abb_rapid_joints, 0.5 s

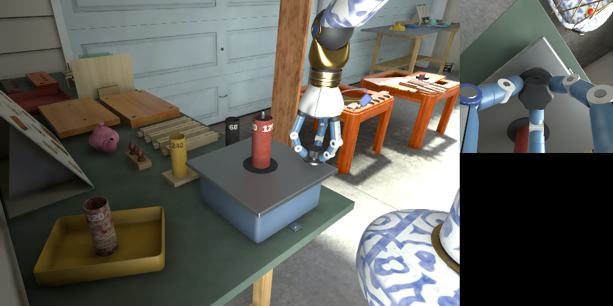R joints 109 -19 104 127 24 51 -134, 394 19 42, 0 0 -100, -40 92 0, 31, tips 0 -25 146, 21 12 146, -19 11 146. Torso joints 505. Camera 39 538 357, 69 -55 -47, -62 -78 0
MoveAbsJ [109.3,-19.0,103.7,126.6,24.2,51.2,-134.2], vmax, fine, tool0;
g_MoveTo 31.4;
Set_thumb [0.0,-25.0,146.1];
Set_index [20.9,12.1,146.1];
Set_middle [-19.1,11.0,146.2];
Set_torso [504.6];

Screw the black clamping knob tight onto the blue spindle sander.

MoveAbsJ [83.3,-7.0,82.3,118.5,7.9,62.6,-139.3], vmax, fine, tool0;
g_MoveTo 16.3;
Set_thumb [0.0,-9.4,139.6];
Set_index [2.9,1.0,136.5];
Set_middle [-0.5,0.0,136.2];
